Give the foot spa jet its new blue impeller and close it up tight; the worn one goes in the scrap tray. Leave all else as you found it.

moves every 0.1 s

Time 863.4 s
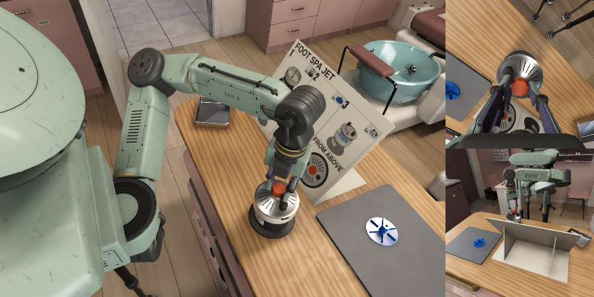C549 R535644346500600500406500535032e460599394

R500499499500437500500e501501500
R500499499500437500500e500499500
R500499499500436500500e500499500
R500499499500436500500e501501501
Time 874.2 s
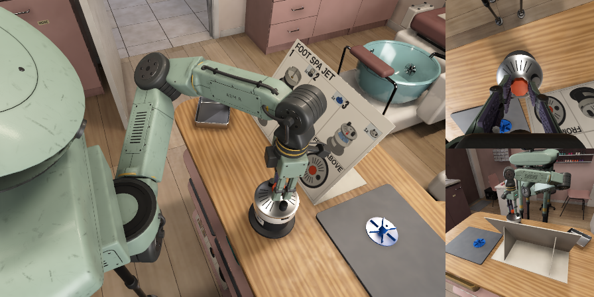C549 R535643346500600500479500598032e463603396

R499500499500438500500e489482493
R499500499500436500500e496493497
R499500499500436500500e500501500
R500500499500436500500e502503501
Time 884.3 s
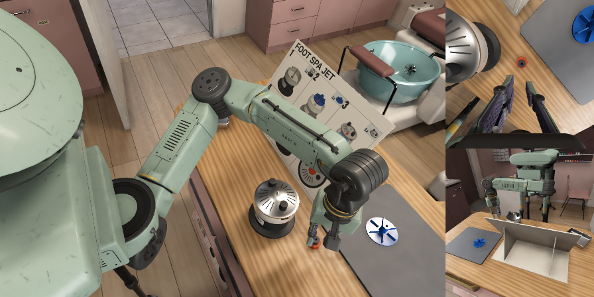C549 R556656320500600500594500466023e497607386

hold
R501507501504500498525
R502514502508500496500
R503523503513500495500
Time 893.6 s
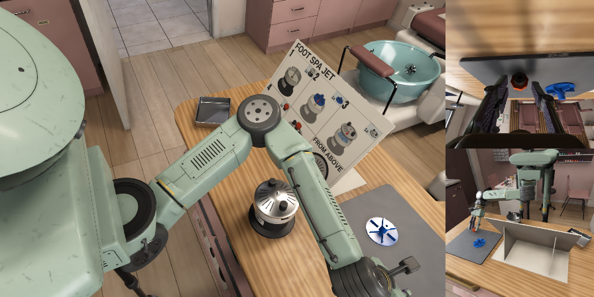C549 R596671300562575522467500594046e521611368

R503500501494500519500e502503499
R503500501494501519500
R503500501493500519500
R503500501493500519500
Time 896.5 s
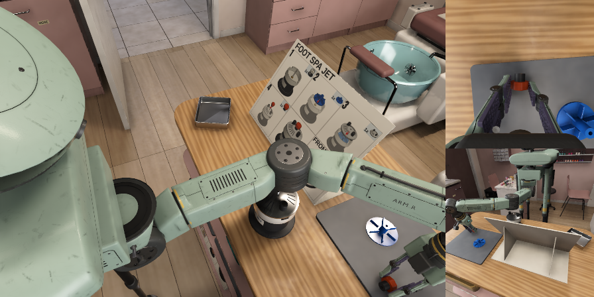C549 R599673301472596491468500595032e537626348

R499495500503500489500
R499494500505500485500
R499494500506499482500e484484524
R498494499506500481500
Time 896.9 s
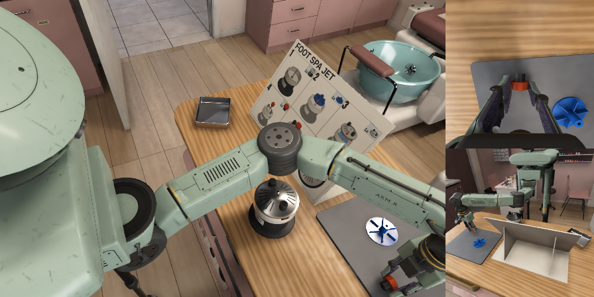C549 R599671301494600498467500594032e532621356

R498495500506500481500
R498496500506500481500
R498497499505500481500
R498497499506500481500
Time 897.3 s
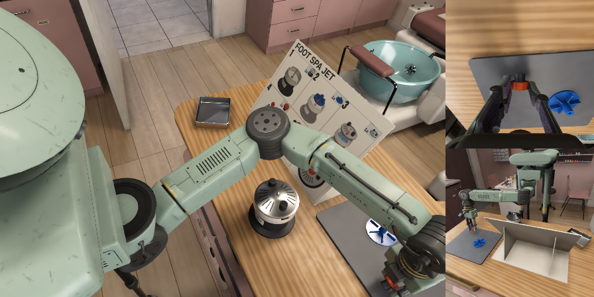C549 R598670300521598507467500595032e526616363

R498497499506500481500e487484511
R498498499506500482500
R498498500506500482500
R498499499506500481500
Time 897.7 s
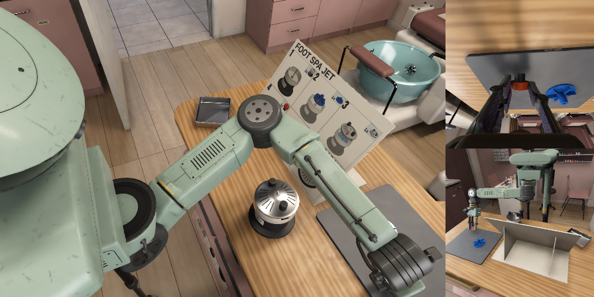C549 R597669300543589515467500594032e522611367

R498500500506500481500e496499505
R498501499506500481500e500510505
R498501499506500481500
R498501499507500481500
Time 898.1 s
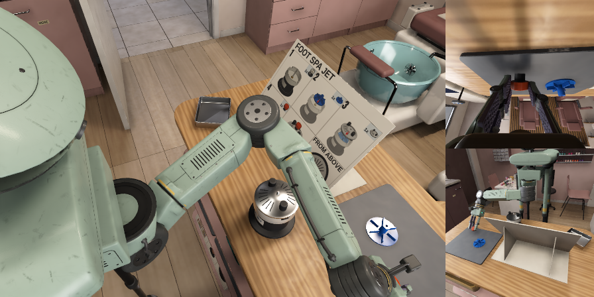C549 R596669300567570523467501594032e521612368

R498501500507500481500
R498503499507500481500
R499504500506500482500
R499504500506500482500
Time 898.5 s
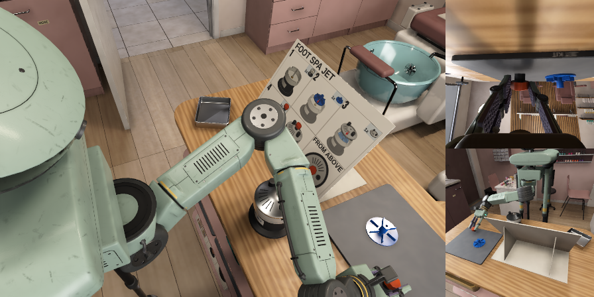C549 R596670300583548529467500595032e523612366

R498504499506500483500
R498504499505500486500
R499502499503500491500
hold
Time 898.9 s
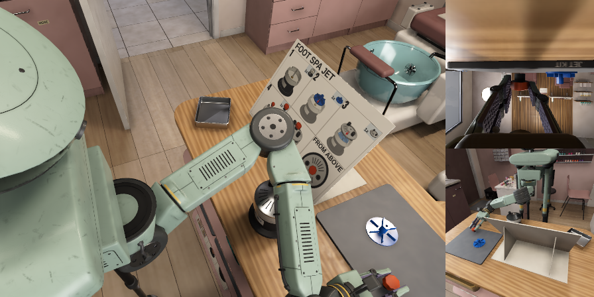C549 R595671299590531531468500595032e527615362

hold
hold
R500502500
R500503501
R500504501
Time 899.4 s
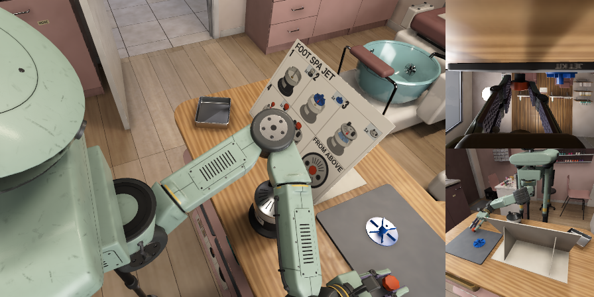C549 R595672299590531531467500595032e527615362

R500504500
hold
R500501500500500500516
hold
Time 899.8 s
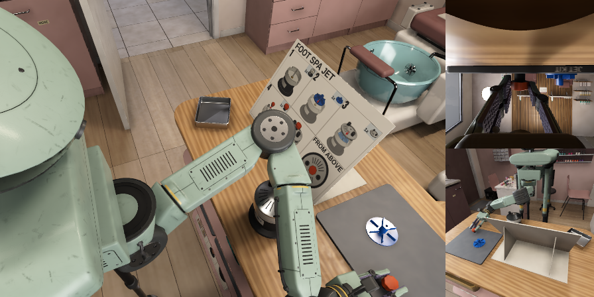C549 R595673299590531531467500595034e528616361

hold
hold
hold
hold
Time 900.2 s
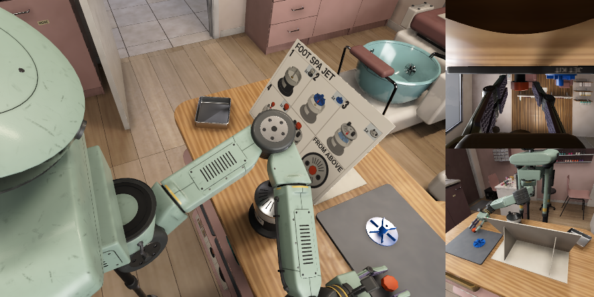C549 R595673300590531531467500595048e527616362

R500489500498499502500
R500477500495498504500
R497468502489496505500
R493467505482494506540
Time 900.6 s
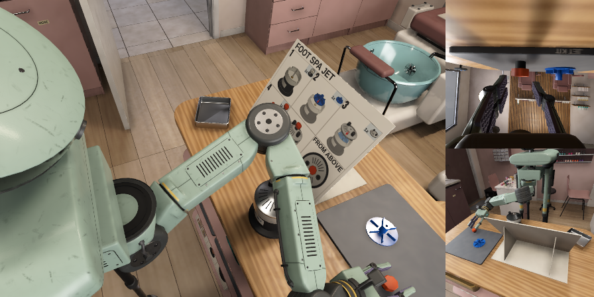C549 R595665300588537531465505593048e524613364

R488471511473489507540
R483476515465483507540e481514529
R480479517462478507540
R478480519461474508538e486519520
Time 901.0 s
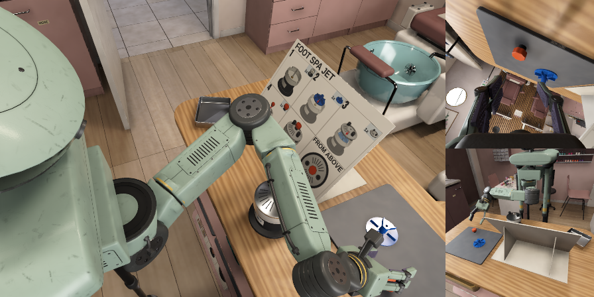C549 R588654305577558527444540573071e517618376

R478481519463472509500e483504518
R477481520465469510500e479486515
R477481519468467511500e479480512
R476482520469464511500e478480511
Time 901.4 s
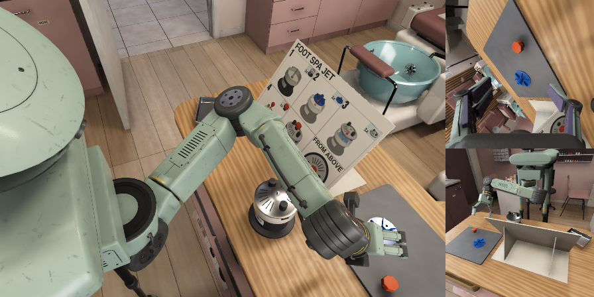C549 R579646313558579521419555518101e509615382

R474484521471462511500e480488511
R472487523474461511500e474483512
R470490524476460511500e472484512
R469491525479458511500e472489513
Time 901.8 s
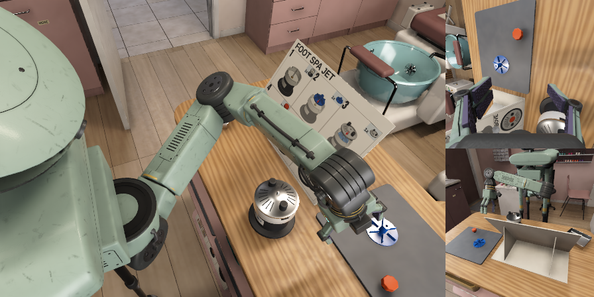C549 R567640321537592513420539454101e498609387

R466494527481457510500e473498514
R464498529484455510500e469499515
R461500531486454510500e464498515
R461501530488455511500e462498514
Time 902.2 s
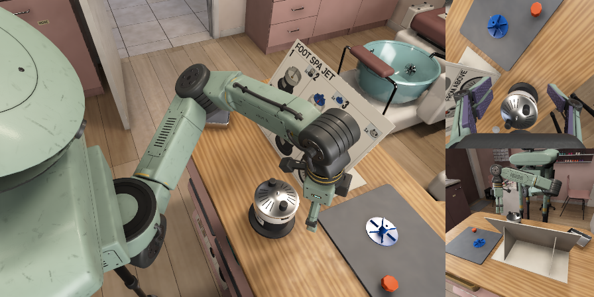C549 R552639332519598506460514409101e485608393

R461502531490455511500e458495512
R464502529493457511500
R471502523496465509500
R479501517497475507500
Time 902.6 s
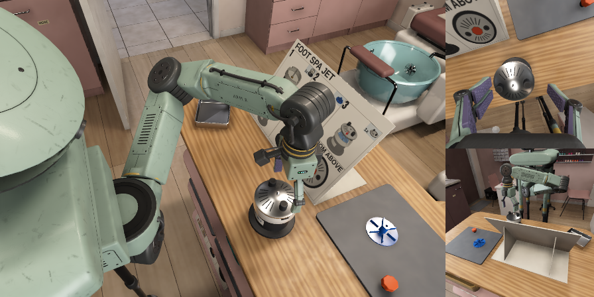C549 R539639342505600501512501401101e469606397

R489501510499486505500
R496501504
hold
hold
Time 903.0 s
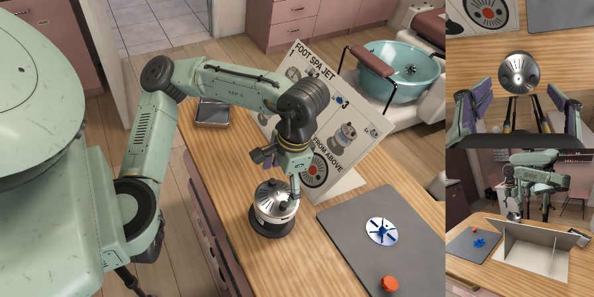C549 R535639345500600500529500404101e466606397

hold
R500507501500500500496
R500514500
R500519500
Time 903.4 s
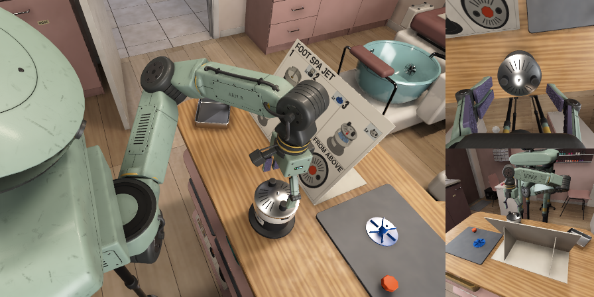C549 R535642345500600500529500404096e466607397

R500519500e497507503
R500517501
R499515500
R500509500
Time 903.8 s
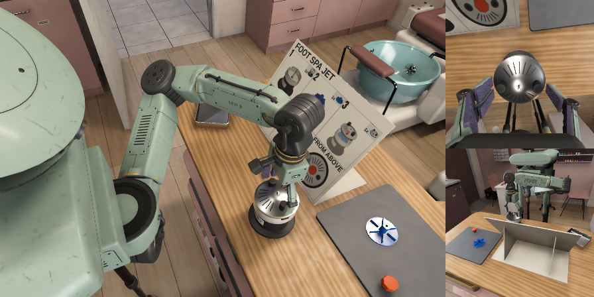C549 R535648346500600500529500404097e465610398

R500504500
hold
R500500500500500500480
R500500500
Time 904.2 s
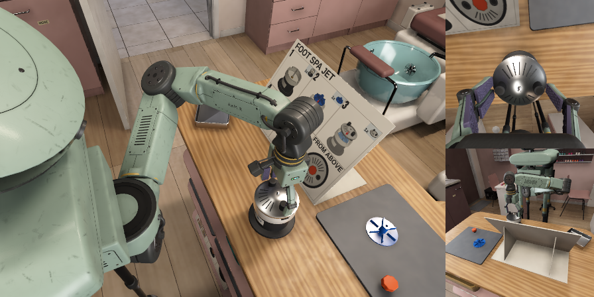C549 R535650346500600500529500404095e465611399

hold
hold
hold
hold
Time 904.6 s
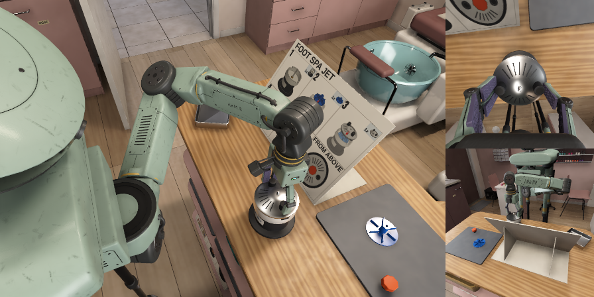C549 R535650346500600500529500404085e465611399

hold
hold
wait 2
R500490500
R500480500
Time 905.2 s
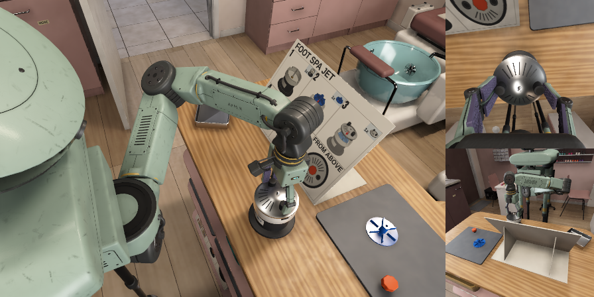C549 R535649346500600500529500404085e465610398

R500474500
R499474502
R496477509
R493481517e486495500
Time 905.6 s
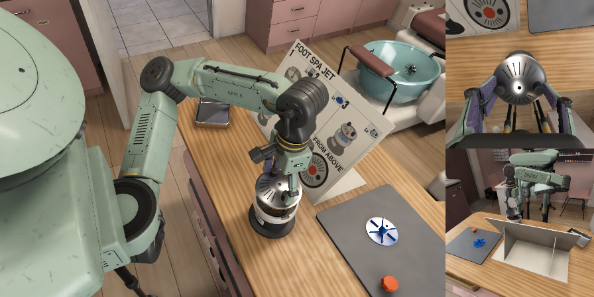C549 R534639347500600500528500404085e465606397

R488486529e471492500
R483492537e461493500
R480499544e457500501
R479506547e455502499
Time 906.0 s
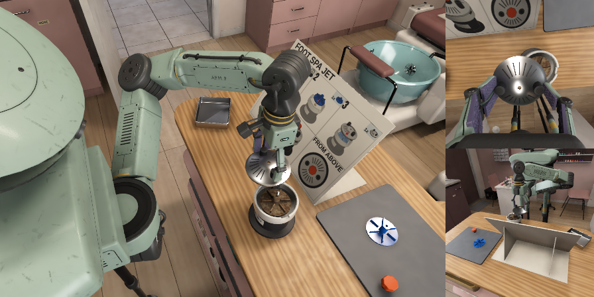C549 R527635361500600500529500404085e451605397

R481518544e460509500
R483529539e462508498
R487540529e469510498
R490545521e476514500
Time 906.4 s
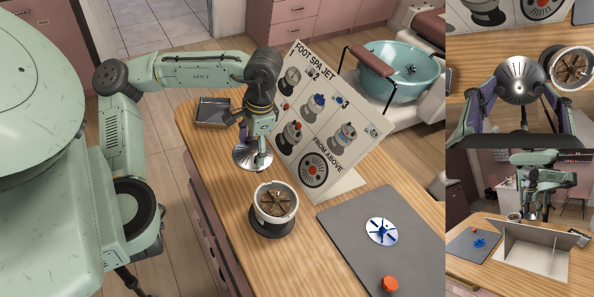C549 R520646377500600499529500404085e436608396

R494544515e484521504
R496538511e490521504
R497533507e492517503
R498528504
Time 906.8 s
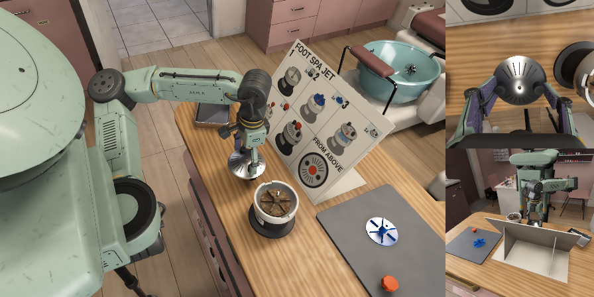C549 R518662382499600500528500404085e431616398

R499524502
R499522501
R499518500
R500512500
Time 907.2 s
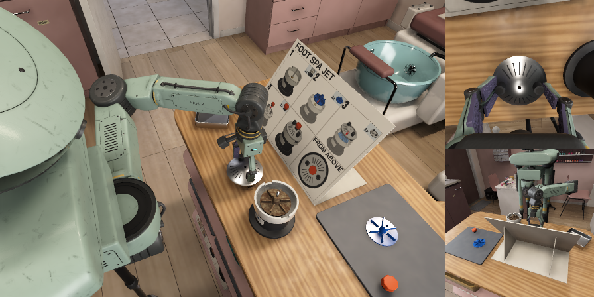C549 R517672382499600500529500404085e430621398

R501505500
R500502500500500500515
hold
R500500500
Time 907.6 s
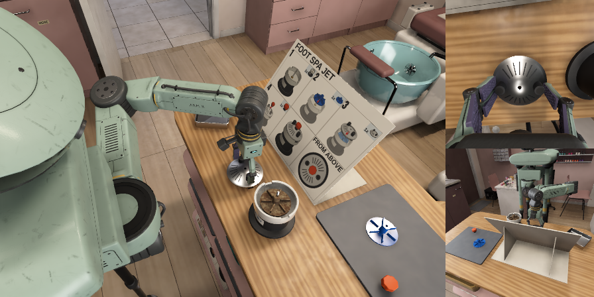C549 R517673382500600500529500404090e429622399

hold
hold
hold
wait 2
R500490500
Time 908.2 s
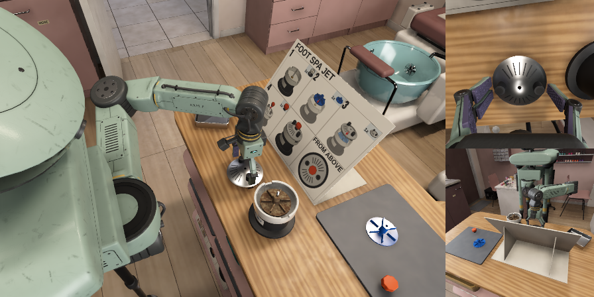C549 R518673382500600500529500404100e430622399

R500480500
R500472499e501484497
R500470498500500500460e501482496
R501467497500500500460e503482496
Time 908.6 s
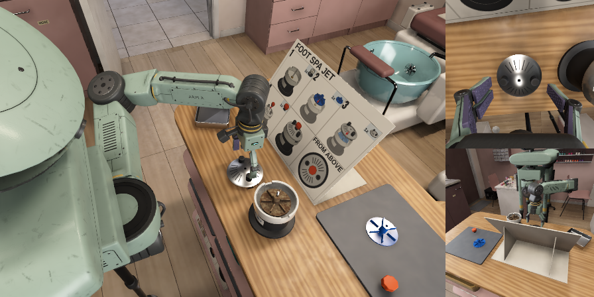C549 R518663382500600500529500404099e430617398

R503463495500500500460e506480496
R505458490500500500460
R508457483500500500460
R512465472500500500460
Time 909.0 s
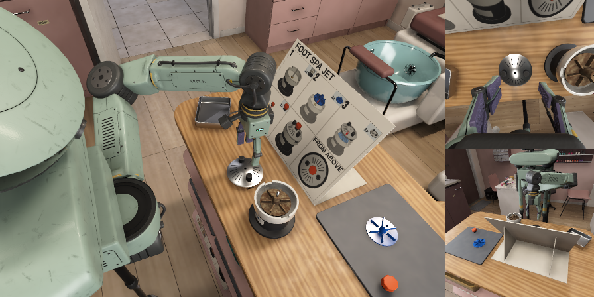C549 R520647378500600500529500404068e434608396

R517478462500500500464e526476495
R520489454e531477495
R521496453e533480495
R521500455499500500500e539493499
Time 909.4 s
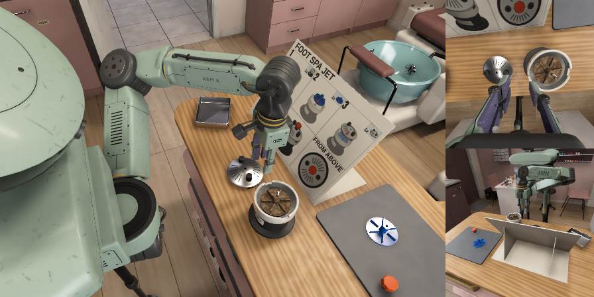C549 R527640361500600501529501404032e446599394

R519501458e541502502
R515501466
R510501476
R505501487
